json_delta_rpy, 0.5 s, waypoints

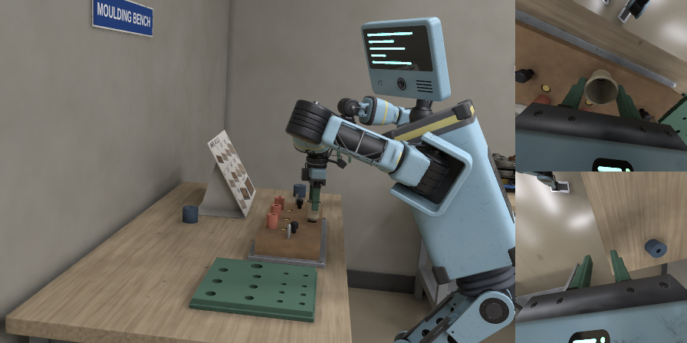R 431 -402 171, -1 0 -100, 98 19 -1, 33. L 400 98 98, 0 0 -100, -43 90 0, 54. Base. Camera -59 1699 519, 37 -91 -19, -92 -39 6

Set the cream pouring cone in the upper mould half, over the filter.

{"right": {"position": {"x": 0.1, "y": -0.1, "z": -0.1}}, "left": {"position": {"x": 0.1, "y": -0.1, "z": -10.6}, "grip": 0.40}}
